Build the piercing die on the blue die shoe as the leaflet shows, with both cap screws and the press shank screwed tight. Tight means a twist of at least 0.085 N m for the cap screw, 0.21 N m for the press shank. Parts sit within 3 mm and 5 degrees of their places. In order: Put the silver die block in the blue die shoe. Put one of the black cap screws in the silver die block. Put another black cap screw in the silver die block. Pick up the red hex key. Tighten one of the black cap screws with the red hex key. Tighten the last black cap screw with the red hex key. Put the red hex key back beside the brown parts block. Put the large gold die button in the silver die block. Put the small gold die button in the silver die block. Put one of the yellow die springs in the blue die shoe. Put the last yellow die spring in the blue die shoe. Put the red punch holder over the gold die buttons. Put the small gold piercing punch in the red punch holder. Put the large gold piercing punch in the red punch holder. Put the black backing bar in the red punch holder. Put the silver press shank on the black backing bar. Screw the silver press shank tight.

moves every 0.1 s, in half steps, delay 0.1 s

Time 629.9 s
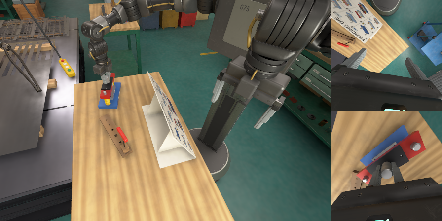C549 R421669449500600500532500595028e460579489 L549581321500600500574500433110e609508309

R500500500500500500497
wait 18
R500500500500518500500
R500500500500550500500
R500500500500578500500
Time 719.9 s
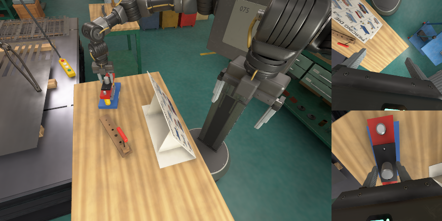C549 R421670449500600500599500516050e460579489 L549581321500600500574500433110e609509309

R502472498500502500507
R500450498e496468511
R502436502500500500514e494454513
R507428507e498444523
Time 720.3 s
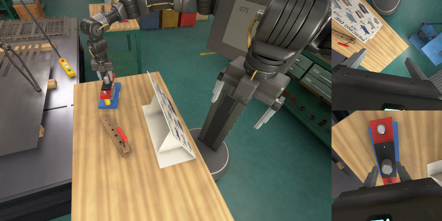C549 R420664449500600500599500515050e460577490 L549581321500600500574500433110e609509309

R516430512500500500523e501446530
R524432522e505448540
R532436531500500498512e510450547
R534442537
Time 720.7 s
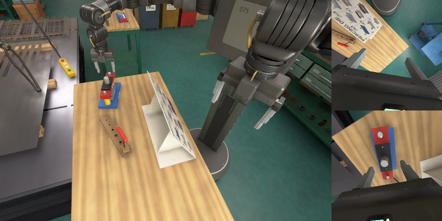C549 R424650452499600500599501515080e460566496 L549581321500600501574500433110e609509309

R539450538500500498504e517460554
R543458540
R548462543500500500504e526472559 Le500502502
R552468546
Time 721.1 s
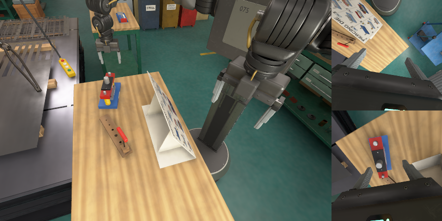C549 R431641459500600499599500515089e463559506 L549581321500600500574500433110e609509309

R550472546e529484556 Le498500500
R541478540
R529484530e519484531 Le500500500
R517492515
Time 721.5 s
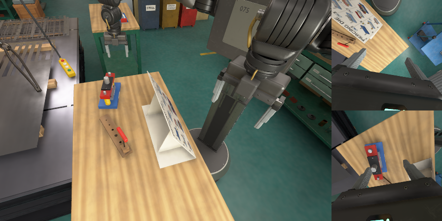C549 R440636467499600499599501515089e469556518 L549581321500600500574500433110e609509309

R507496505500500500504
hold
R500500500
R500498500500500498497
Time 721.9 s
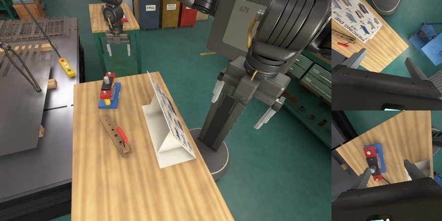C549 R442635469500600500599501515093e470555520 L549581321500600500574500433110e609509309

hold
hold
hold
hold
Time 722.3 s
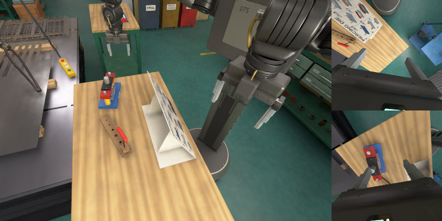C549 R442635469500600499599500515090e470555520 L549581321500600500574500433110e609509309

hold
hold
hold
hold
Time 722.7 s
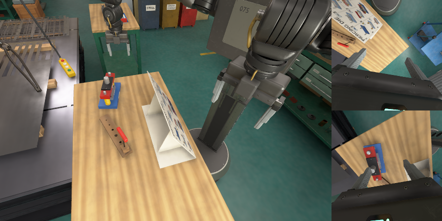C549 R441635469500600499599500515090e470555520 L549581321500600500574500433110e609509309

hold
hold
hold
hold
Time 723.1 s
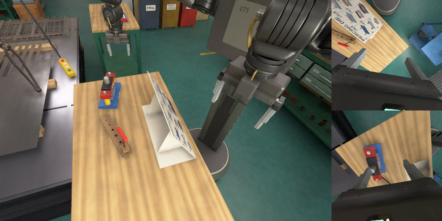C549 R441635469500600499599500515090e470555520 L549581321500600500574500433110e609509309

done
